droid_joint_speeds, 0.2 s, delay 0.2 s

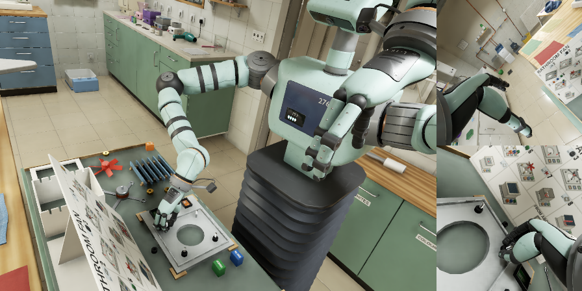R joints 66 47 -90 108 46 -70 106, 462 -109 890, 0 0 -100, 98 18 0, 12, tips 12 27 104, 18 51 105, 3 51 106. L joints 106 74 -62 90 124 -110 76, 511 267 1368, 0 0 -100, -100 0 0, 81, tips 13 10 103, 18 -89 104, 3 -90 105. Torso joints 335. Base. Camera 797 367 1512, -62 -60 -51, -75 65 14

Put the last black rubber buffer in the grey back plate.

[0.25, 0.18, -0.05, 0.03, 0.20, 0.60, -0.87, 0.70, 0.002, -0.010, 0.000, 0.000, 0.009, 0.000, 0.000, 0.012, -0.002, 0.00, 0.00, 0.00, -0.01, 0.00, 0.00, 0.00, 0.00, 0.000, 0.000, 0.000, 0.000, 0.000, 0.000, 0.000, 0.000, 0.000, 0.000, 0.000, 0.000, 0.00]
